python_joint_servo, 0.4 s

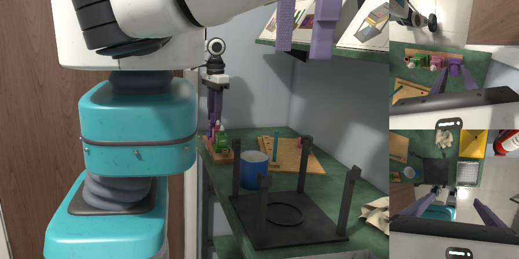R joints 103 32 -58 122 -57 115 -79, 278 -126 400, 0 0 -100, 0 -100 0, 128. L joints -61 62 55 115 75 -88 -158, 242 533 101, 0 0 -100, -35 94 0, 41. Torso joints 405. Base. Camera 101 -574 427, 6 95 -32, 100 -6 1
right.servo_j([1.799, 0.559, -1.004, 2.133, -0.992, 2.011, -1.377])
right.gripper.move(0.128)
left.servo_j([-1.071, 1.086, 0.966, 2.013, 1.300, -1.529, -2.752])
left.gripper.move(0.041)
torso.move(0.405)
base.move(0.000, 0.000, 0.000)

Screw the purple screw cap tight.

left.servo_j([-0.965, 1.049, 0.916, 2.011, 1.261, -1.592, -2.628])
left.gripper.move(0.042)
